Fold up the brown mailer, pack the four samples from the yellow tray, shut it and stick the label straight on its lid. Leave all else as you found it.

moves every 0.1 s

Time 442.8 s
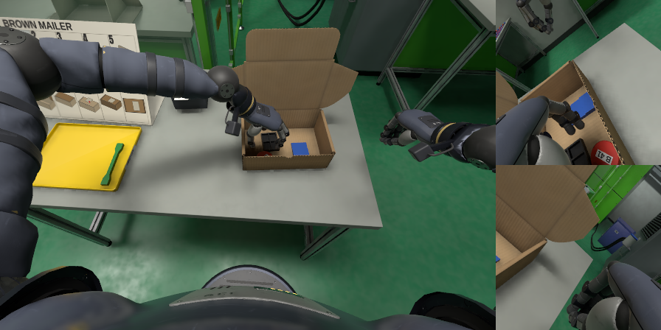C558 R592616342496597524483475595000t514545623i520552625m504550625r487551621l472553609e641559241 L515628349499600500400499494056t515488624i524418625m506417625r490459561l478460554e420550323

L468474498t500495500m500502500r500501505
L454488499500501499500t500498500m500502500
L448494499500501498500t500495500i500503500m500502500
L448496498t500499500m500503500
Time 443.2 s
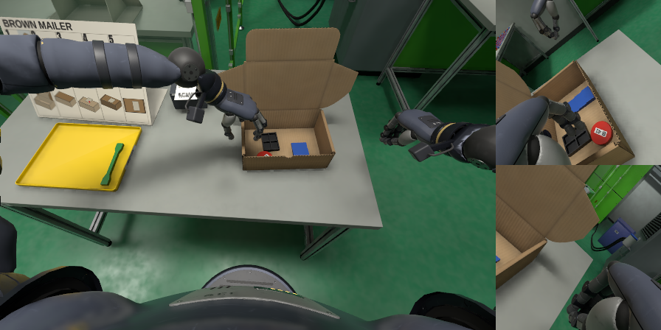C558 R592616342496597524483475595000t514545623i520552625m504550625r487551621l472553609e641559241 L496618348502600500400502495050t515485624i524420625m506420625r490460566l478461559e403548315

L449497499t500496500m500502500
L449498499499501499500t500501500m500502500
L449500498t500501500
L449501498t500499500i500503500m500503500
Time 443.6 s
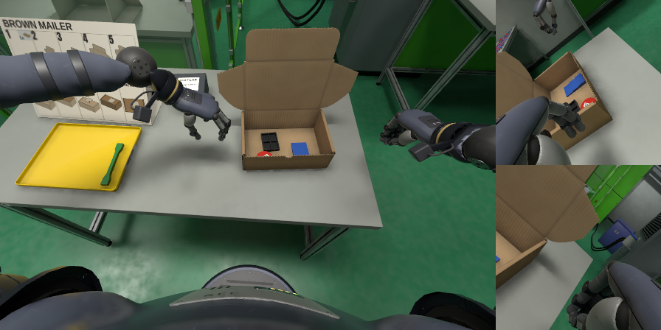C558 R592616342496597524483475595000t514545623i520552625m504550625r487551621l472553609e641559241 L474617347504600500400504496047t515484624i524422625m506422625r490460566l478461559e387551303

L449501498500501500500t500495500i500502500m500501500
L450501499t500498500i500502500m500502500
L451503499500501501500t500494499i500502500m500503500
L451505498t500499500i500503500
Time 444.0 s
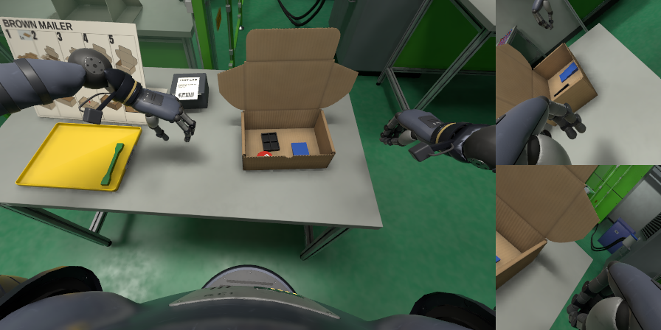C558 R592616342496597524483475595000t514545623i520552625m504550625r487551621l472553609e641559241 L452618347504600500400504497041t515480624i524425625m506425625r490460566l478461559e377553290

L451506497499501501500t500496500i500502500m500501500
L451507497t500501500i500502500m500501500
L450509498500501501500t500495500i500502500m500503500r500500499e490499482
L450510499t500499500i500503500r500500501
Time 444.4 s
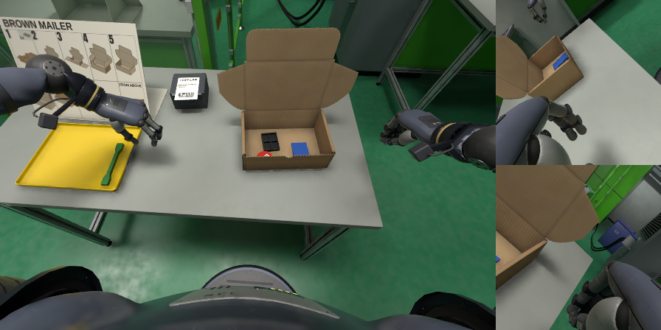C558 R592616342496597524483475595000t514545623i520552625m504550625r487551621l472553609e641559241 L430621345503600500400503499036t515478624i524427625m506427625r490460566l478461559e372554280

L451510499500501501500t500496500i500501500m500501500r500500499
L452513498t500501500i500501500m500501500r500500501
L455518498500501501500
L459523497500502502500
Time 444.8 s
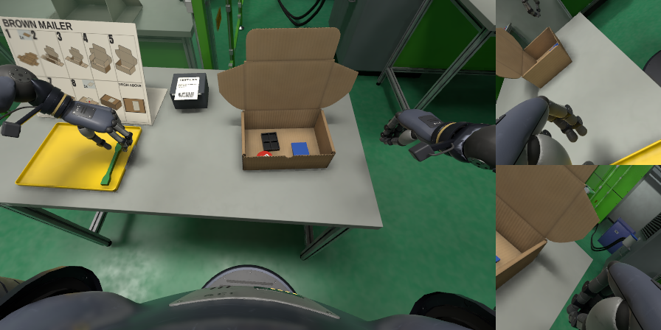C558 R592616342496597524483475595000t514545623i520552625m504550625r487551621l472553609e641559241 L411626345502600500400502500032t515476624i524429625m506429625r490460566l478461559e369555275

L468522499
L478517500
L489509500
L497503500500500501500
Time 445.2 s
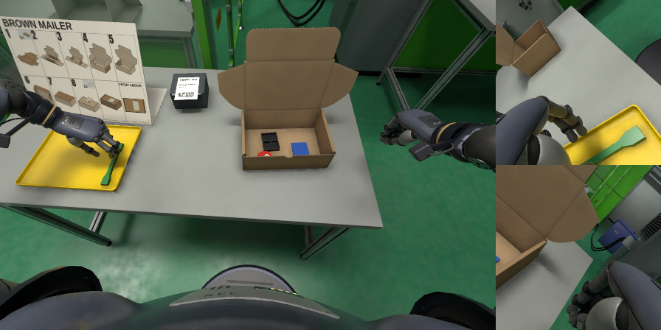C558 R592616342497597524483475595000t514545623i520552625m504550625r487551621l472553609e641559241 L398634344501600500400501501033t515477624i524429625m506429625r490460566l478461559e370557276

hold
hold
L500506502t500497500i500503500m500503500
L500513503500500501500t500496500i500501500m500501500r500500499
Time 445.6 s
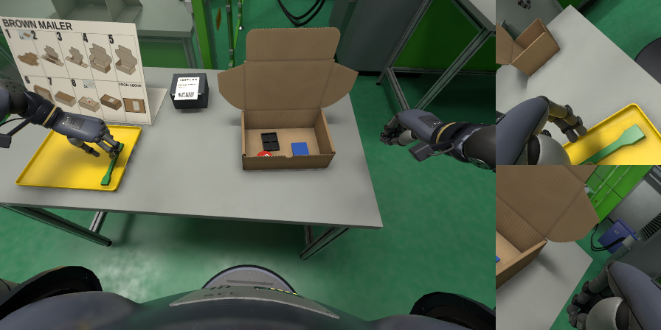C558 R592616342497597524483475595000t514545623i520552625m504550625r487551621l472553609e641559241 L398635345500600500400500501032t515476624i524430625m506430625r490460566l478461559e370557277

L500517502t500497500i500502500m500502500
L500517501t500496499i500502500m500502500
L500513500t501490498i499506499m500505499r500500497l501500498
L500509500t500498500i500501500m500501500r500500501l501500500
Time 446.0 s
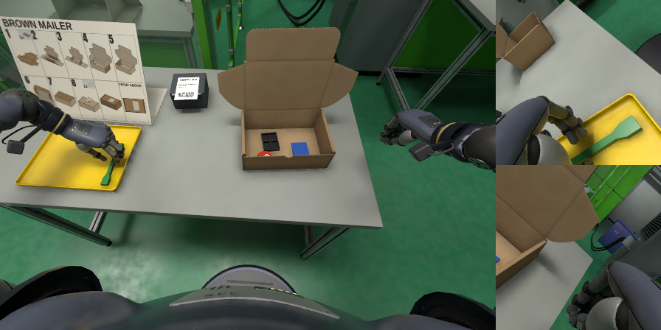C558 R592616342497597524483475595000t514545623i520552625m504550625r487551621l472553609e641559241 L398642345500600500400500501023t515471624i523433625m506433625r490460565l479461559e371560279

Lt500503501r500500501
L500501500
Ll500500501
hold
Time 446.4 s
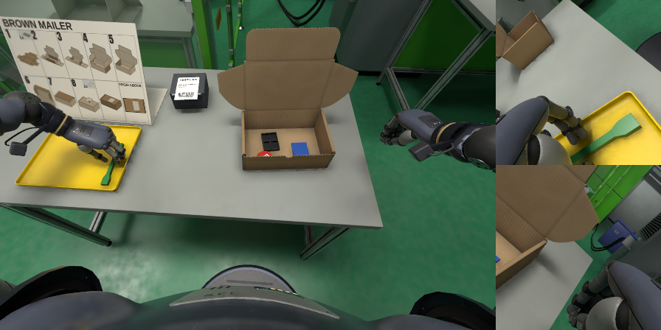C558 R592616342497597524483475595000t514545623i520552625m504550625r487551621l472553609e641559241 L398643346499600500400499501026t515473624i524433625m506433625r490460566l479461560e372560280

hold
L500502499
L501504498499501500500
L501505499
L500504500
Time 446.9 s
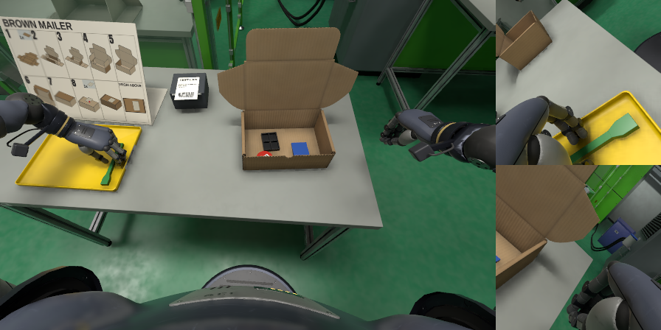C558 R592616342497597524483475595000t514545623i520552625m504550625r487551621l472553609e641559241 L398645345499600499400499502026t515473624i524433625m506433625r490460566l479461560e372561281

L500503500
L500500500
Lt499500500
L500500500
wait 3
Lt500499500
Lt500495500i500504500m500504500
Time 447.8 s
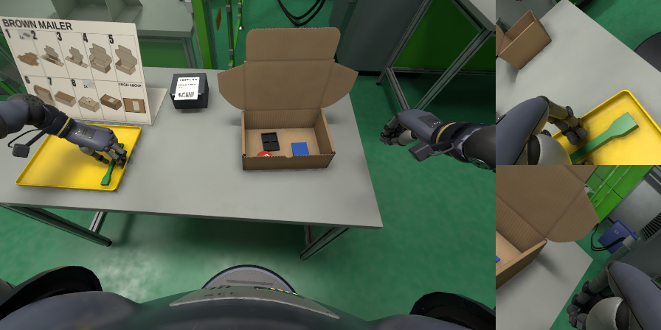C558 R592616342497597524483475595000t514545623i520552625m504550625r487551621l472553609e641559241 L398645345499600499400499502026t515473624i524433625m506433625r490460566l479461560e372561281

hold
Lt500495500i500504500m500504500
Lt500495500i500504500m500504500
Lt500495500i500504500m500504500
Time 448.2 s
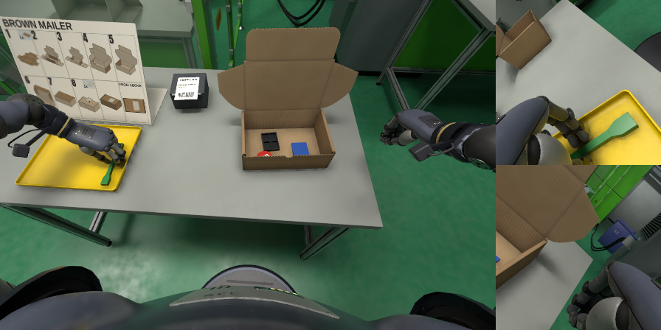C558 R592616342497597524483475595000t514545623i520552625m504550625r487551621l472553609e641559241 L398645345499600499400499502015t515468625i524438625m506438625r490460566l479461560e372561281

Lt500495500i500505500m500504500
Lt500495500i500505500m500504500
Lt500495500i500505500m500504500
Lt500499499i500501500m500505500
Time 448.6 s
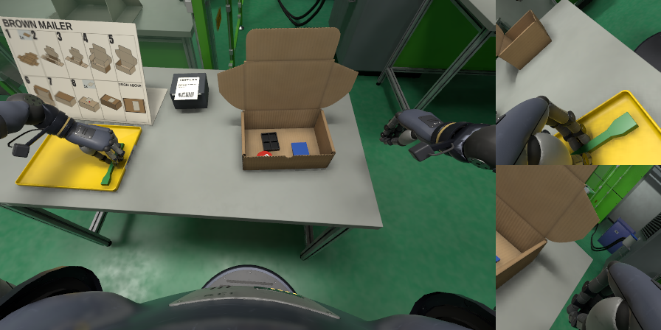C558 R592616342497597524483475595000t514545623i520552625m504550625r487551621l472553609e641559241 L398645345499600499400499502008t515465625i524442626m506442626r490460566l479461560e372561281

Lt500494498i499502499m500501499
L500501500t501488496i499505498m500503498r500500498l500500498
Lt502481493i499508497m499505496r500500497
Lt502481493i499508497m499507496l501500497
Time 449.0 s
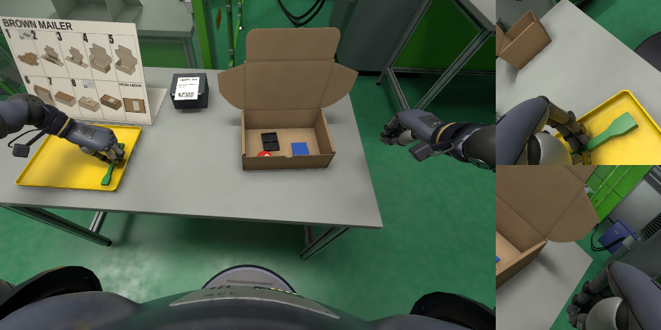C558 R592616342497597524483475595000t514545623i520552625m504550625r487551621l472553609e641559241 L398645345499600499400499502005t515463624i524443625m506442625r490460564l479461558e372561281

L500501500r500500497l501500497
Lt502483494i498509497m500508497r500500497
Ll500500498
Lr500500497l500500498
L500501500
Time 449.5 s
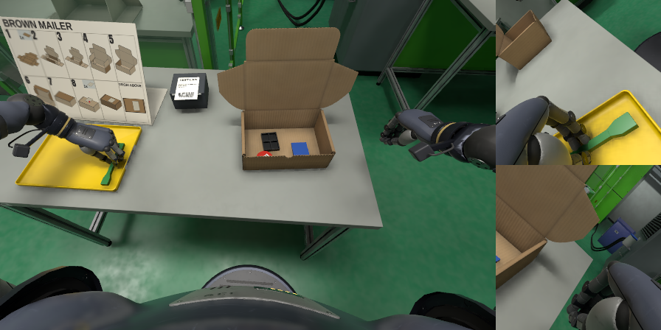C558 R592616342496597524483475595000t514545623i520552625m504550625r487551621l472553609e641559241 L398645345499600499400500502005t515463624i524443625m506442625r490460560l479461555e372561281

Lr500499497l500499498
hold
hold
Lr499499498l500499498
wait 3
L500498500t502483494r500498499l500499499
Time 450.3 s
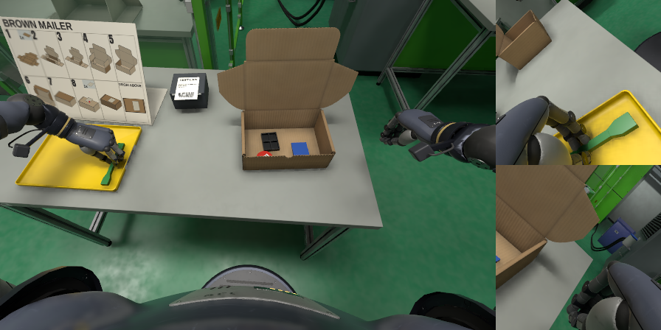C558 R592616342496597524483475595000t514545623i520552625m504550625r487551621l472553609e641559241 L398645345499600499400499502005t515463624i524443625m506442625r490459556l478459551e372561281

L500495500
L500491500
L500488500
L500485500
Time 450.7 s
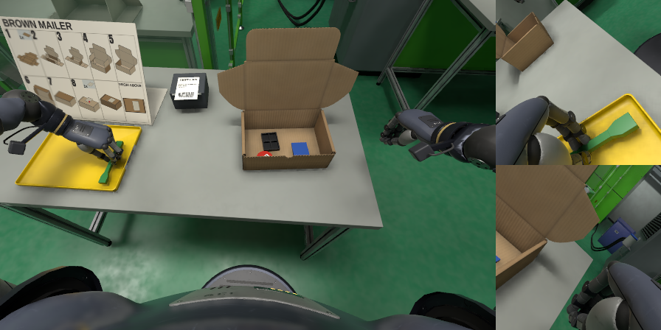C558 R592616342497597524483475595000t514545623i520552625m504550625r487551621l472553609e641559241 L398642345499600499400500502005t515463624i524443625m506442625r490457556l478458550e372560280

L500483500
L501481500
L501481500
L500487500
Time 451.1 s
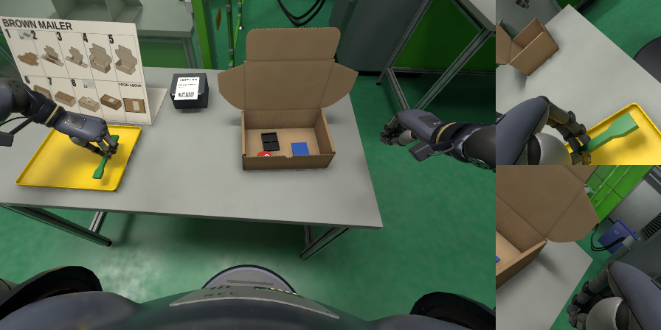C558 R592616342497597524483475595000t514545623i520552625m504550625r487551621l472553609e641559241 L399634345499600499400499502005t515463624i524443625m506442625r490457556l478458550e370557277

hold
hold
hold
L507493501
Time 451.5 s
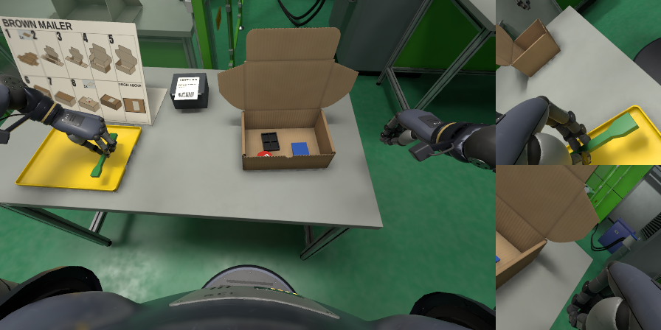C558 R592616342497597524483475595000t514545623i520552625m504550625r487551621l472553609e641559241 L399633345499600499400499502005t515463624i524443625m506442625r490457556l478458550e370557277

L515486502
L524479503501499499500
L532476503
L538478504
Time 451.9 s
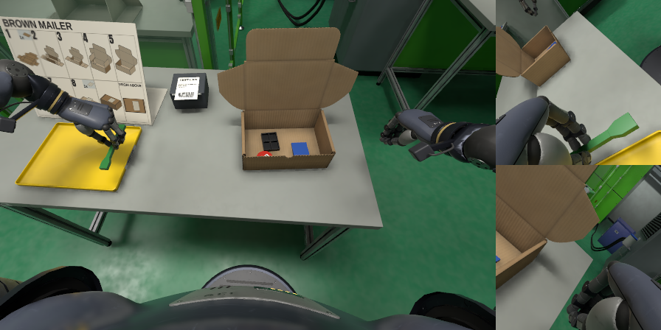C558 R592616342497597524483475595000t514545623i520552625m504550625r487551621l472553609e641559241 L411623347500600500400500501005t515463624i524443625m506442625r490457556l478458550e370555277

L542484504500499499500
L543489505
L544492504500499499500
L545494503e508496517
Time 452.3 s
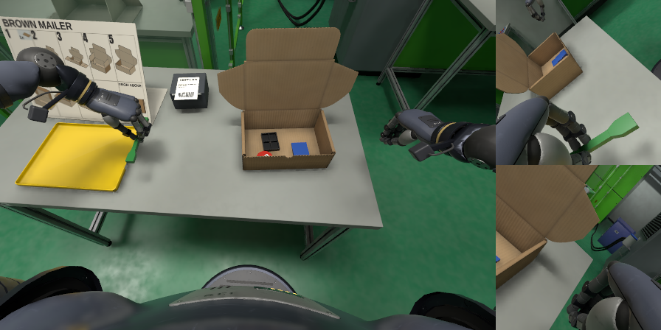C558 R592616342497597524483475595000t514545623i520552625m504550625r487551621l472553609e641559241 L430619348501600500400501500005t515463624i524443625m506442625r490457556l478458550e372554282

L545494502500499498500
L545495502
L545496503
L545496504501499499500
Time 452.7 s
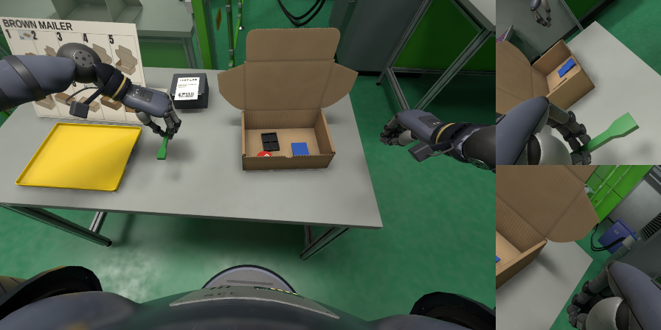C558 R592616342497597524483475595000t514545623i520552625m504550625r487551621l472553609e641559241 L450617350502600500400502499005t515463624i524443625m506442625r490457556l478458550e377554290

L545497504
L546498504500499499500e519495525
L546499504500499499500
L545500505
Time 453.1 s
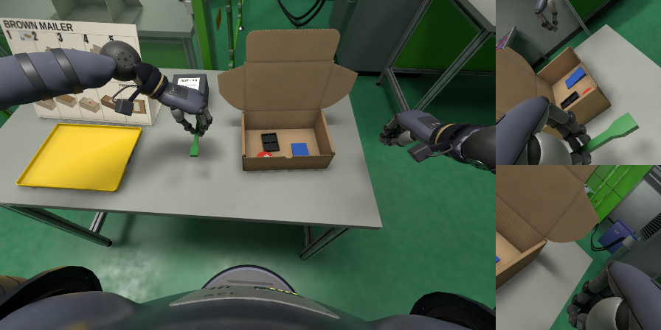C558 R592617342496597524483475595000t514545623i520552625m504550625r487551621l472553609e641560241 L470617352503600500400503498005t515463624i524443625m506442625r490457556l478458550e386553301

L544500505500499500500
L545499506
L545500506500499501500t503484494m499508496
L544501506
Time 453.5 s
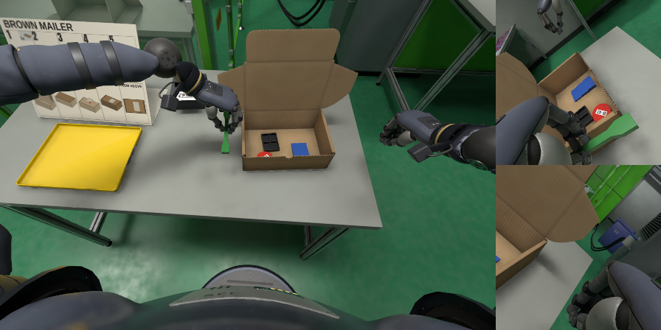C558 R592617342497597524483475595000t514545623i520552625m504550625r487551621l472553609e641560241 L490617354502600500400502497005t515463624i524443625m506442625r490457556l478458550e399552312

L544501506501499500500
L544501506501499500500
L544501506501499501500
L544502507
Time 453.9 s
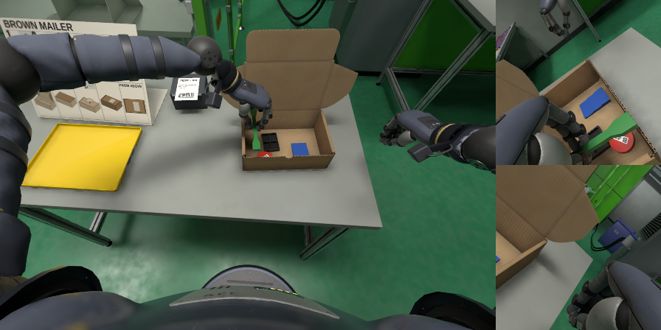C558 R592616342497597524483475595000t514545623i520552625m504550625r487551621l472553609e641560241 L507618357501600500400501495005t515463624i524443625m506443625r490457556l478458550e415551321

L545503508
L544507508500499500500
L541510507
L531511506
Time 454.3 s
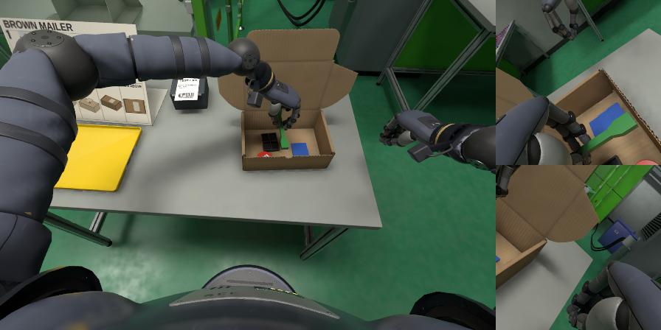C558 R592617342497597524483475595000t514545623i520552625m504550625r487551621l472553609e641560241 L526620360500600500400500494005t515463624i524443625m506443625r490457556l478458550e433553327

L520510504
L509505503
L502501501
hold
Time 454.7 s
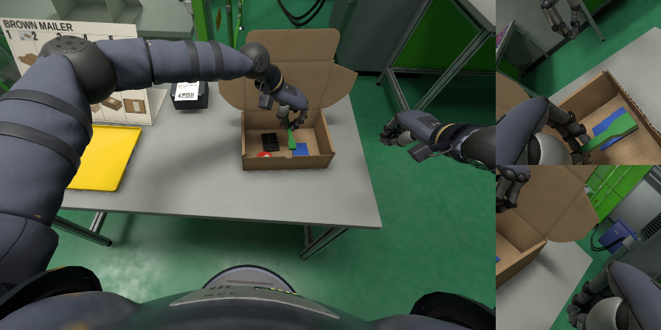C558 R592617342496597524483475595000t514545623i520552625m504550625r487551621l472553609e641560241 L532623361501600500400501494005t515463624i524443625m506443625r490457556l478458550e439556327

hold
hold
L500500500
L500503500
L501507500
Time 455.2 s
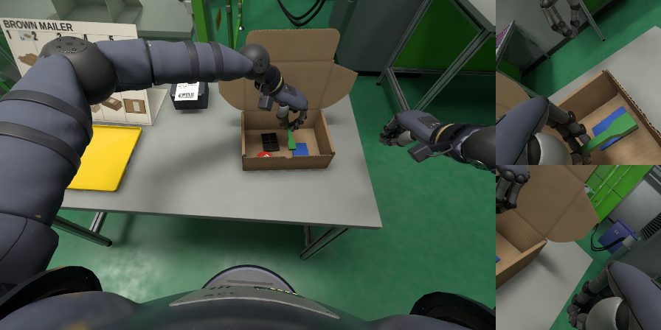C558 R592617342496597524483475595000t514545623i520552625m504550625r487551621l472553609e641560241 L532624361501600500400501494005t515463624i524443625m506443625r490457556l478458550e439556327

L501512500
L501518501500501500500t502484494i498510496
L501522501
L502523500
